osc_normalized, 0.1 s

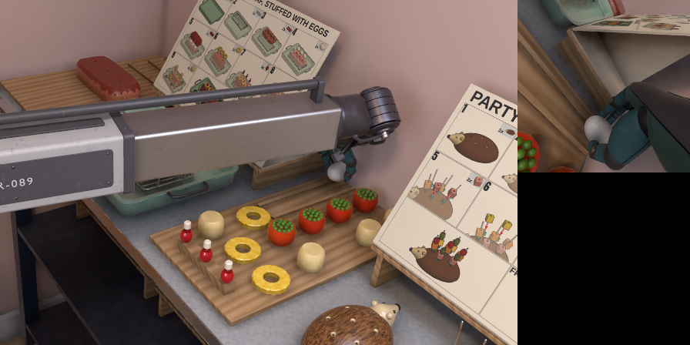R 900 38 63, 37 3 -93, -10 100 0, 35, tips 15 22 122, 21 72 123, 4 72 123, -12 66 120, -27 68 107. Base. Camera 82 -802 731, 51 69 -52, 84 -53 12

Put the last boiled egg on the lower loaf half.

[-0.017, -0.004, 0.031, 0.000, 0.000, 0.000, 0.58, 0.000, 0.000, 0.000, 0.000, 0.000, 0.000, 0.000, 0.000, 0.000, 0.000, 0.000, 0.000, 0.000, 0.000, 0.000, 0.000, 0.000, 0.000]
